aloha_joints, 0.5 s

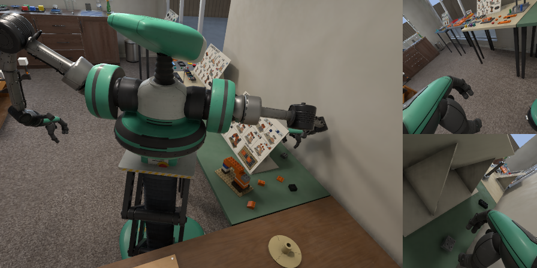R joints 51 91 -84 56 154 -58 -108, 332 -661 106, 8 -11 -99, 73 68 -2, 50, tips 15 14 124, 24 79 125, 6 79 125, -10 40 66, -21 40 59. L joints 13 134 -97 121 55 41 36, 114 503 143, 3 -17 -98, -100 2 -3, 50, tips 15 -14 124, 24 -79 125, 7 -79 125, -10 -40 66, -21 -39 59. Torso joints 341. Base. Camera -708 -134 884, 80 -2 -60, 6 -99 11
[0.222, 2.338, -1.699, 2.112, 0.968, 0.711, 0.628, 0.52, 0.015, -0.014, 0.124, 0.024, -0.079, 0.125, 0.007, -0.079, 0.125, -0.010, -0.040, 0.066, -0.021, -0.039, 0.059, 0.885, 1.583, -1.458, 0.985, 2.691, -1.005, -1.881, 0.52, 0.015, 0.014, 0.124, 0.024, 0.079, 0.125, 0.006, 0.079, 0.125, -0.010, 0.040, 0.066, -0.021, 0.040, 0.059, 0.341, 0.000, 0.000, 0.000]

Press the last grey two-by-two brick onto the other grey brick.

[0.223, 2.337, -1.699, 2.112, 0.968, 0.711, 0.628, 0.52, 0.015, -0.014, 0.124, 0.024, -0.079, 0.125, 0.007, -0.079, 0.125, -0.010, -0.040, 0.066, -0.021, -0.039, 0.059, 0.792, 1.449, -1.497, 0.835, 2.831, -0.973, -2.017, 0.52, 0.015, 0.014, 0.124, 0.024, 0.080, 0.125, 0.006, 0.079, 0.125, -0.010, 0.040, 0.066, -0.021, 0.040, 0.059, 0.341, 0.000, 0.000, 0.001]
